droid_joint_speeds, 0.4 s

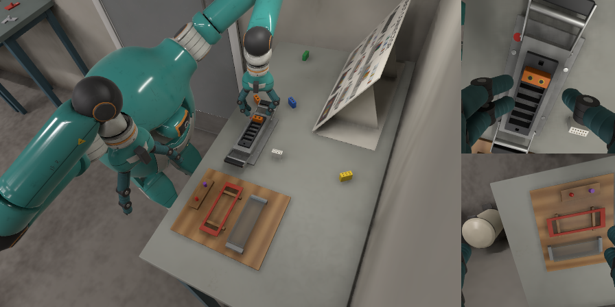R joints 133 82 -60 110 127 -116 -21, 372 -233 260, 0 0 -100, 0 100 0, 126, tips 0 -75 146, 12 74 147, -12 74 147. L joints 146 84 -103 132 -60 75 94, 357 176 91, -4 -9 -100, 91 40 -7, 46, tips 0 32 145, 12 -31 147, -12 -30 146. Torso joints 403. Base. Camera 785 -373 793, -45 42 -79, 80 58 -15

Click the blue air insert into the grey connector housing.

[-0.02, 0.01, -0.01, 0.01, -0.01, 0.02, -0.01, 0.00, 0.000, 0.000, 0.000, 0.000, 0.000, 0.000, 0.000, 0.000, 0.000, -0.13, 0.38, 0.07, -0.19, -0.01, 0.31, -1.11, 0.59, 0.000, 0.000, 0.000, 0.000, 0.000, 0.000, 0.000, 0.000, 0.000, 0.005, 0.000, 0.000, 0.000]
